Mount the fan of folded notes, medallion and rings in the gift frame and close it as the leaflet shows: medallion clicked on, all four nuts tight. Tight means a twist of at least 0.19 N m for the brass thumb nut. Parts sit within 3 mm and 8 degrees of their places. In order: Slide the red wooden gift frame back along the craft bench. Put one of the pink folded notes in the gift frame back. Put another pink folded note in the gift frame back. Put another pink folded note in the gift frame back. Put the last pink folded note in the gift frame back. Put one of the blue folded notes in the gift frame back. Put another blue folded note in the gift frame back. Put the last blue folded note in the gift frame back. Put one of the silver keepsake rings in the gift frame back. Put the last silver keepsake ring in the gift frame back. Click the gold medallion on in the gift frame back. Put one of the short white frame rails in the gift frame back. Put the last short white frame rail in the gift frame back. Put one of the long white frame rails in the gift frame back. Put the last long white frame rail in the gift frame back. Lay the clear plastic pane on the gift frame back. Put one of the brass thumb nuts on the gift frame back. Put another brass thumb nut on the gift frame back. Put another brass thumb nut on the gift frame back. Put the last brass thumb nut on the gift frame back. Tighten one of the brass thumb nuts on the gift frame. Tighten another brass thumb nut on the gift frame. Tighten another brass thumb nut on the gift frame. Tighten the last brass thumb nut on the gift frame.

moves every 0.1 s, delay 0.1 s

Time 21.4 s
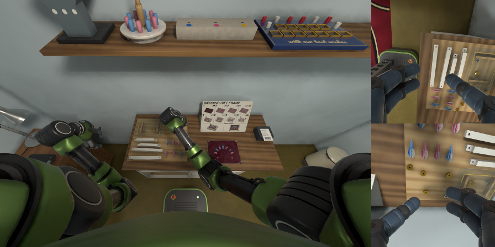C559 R489686355484596523403489478034t500474646i512525647m488525646e533648269 L385656316500600500499500600034t500526645i512475646m488475646e434655249 E500557

hold
R500500498 L499501499
R500502498 L499503499
R501507498e497503509 L501508498e497506507
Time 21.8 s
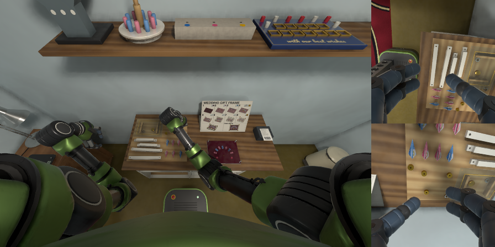C559 R489686355484596523403489478034t500474646i512525647m488525646e533648269 L385657316500600500499500600034t500526645i512475646m488475646e434655249 E500557

R501515499e496510510 L502515498e497514507
R502523499e496518510 L502522498e497521507
R502529499e497521509 L501528498e498524505
R501531499e497522508 L501531499e499525504
